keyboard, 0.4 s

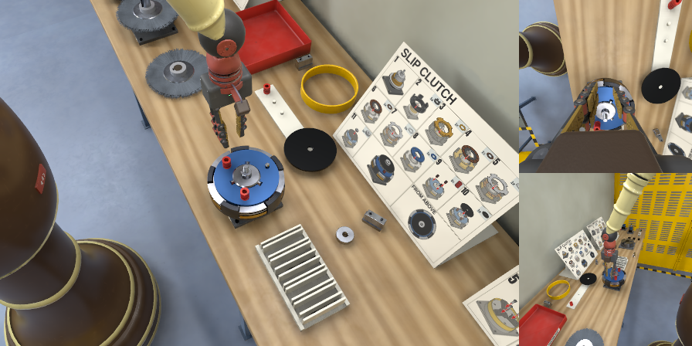R -67 798 618, 0 100 0, 89 0 45, 31. Base. Camera 962, 0 84 54, 100 0 0

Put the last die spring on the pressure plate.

> d24 f8 w69 x1
